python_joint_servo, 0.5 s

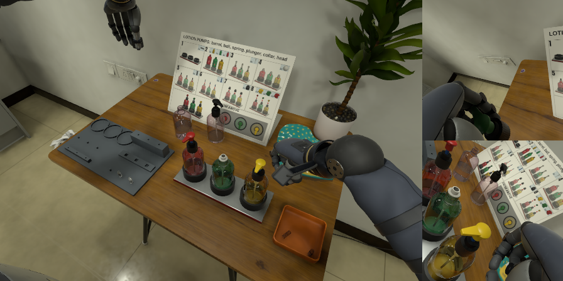R joints 48 65 -48 120 71 -60 9, 497 -222 146, 5 4 -100, 77 63 7, 0, tips 18 37 106, 19 53 108, 6 45 64, -10 42 57, -22 42 52. L joints 116 31 -104 78 75 -94 88, 650 234 333, 0 1 -100, -71 -71 0, 21, tips 15 -28 124, 21 -66 125, 4 -62 125, -12 -59 122, -27 -62 109. Torso joints 623. Base. Camera 136 -197 604, 64 27 -72, 37 -93 -1
right.servo_j([0.844, 1.134, -0.838, 2.087, 1.240, -1.051, 0.160])
right.gripper.move(0.000)
right.move_thumb(0.018, 0.037, 0.106)
right.move_index(0.019, 0.053, 0.108)
right.move_middle(0.006, 0.045, 0.064)
right.move_ring(-0.010, 0.042, 0.057)
right.move_little(-0.022, 0.042, 0.052)
left.servo_j([2.027, 0.535, -1.822, 1.363, 1.304, -1.638, 1.528])
left.gripper.move(0.021)
left.move_thumb(0.015, -0.028, 0.124)
left.move_index(0.021, -0.066, 0.125)
left.move_middle(0.004, -0.062, 0.125)
left.move_ring(-0.012, -0.059, 0.122)
left.move_little(-0.027, -0.062, 0.109)
torso.move(0.623)
base.move(0.000, 0.000, 0.000)

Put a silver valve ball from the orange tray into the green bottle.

right.servo_j([1.070, 0.829, -0.898, 1.978, 1.254, -1.289, 0.168])
right.move_thumb(0.018, 0.040, 0.104)
right.move_index(0.020, 0.050, 0.105)
left.servo_j([2.027, 0.535, -1.821, 1.363, 1.305, -1.638, 1.527])
left.gripper.move(0.006)
left.move_thumb(0.018, -0.046, 0.118)
left.move_index(0.020, -0.052, 0.121)
left.move_middle(0.005, -0.059, 0.124)
left.move_ring(-0.012, -0.060, 0.122)
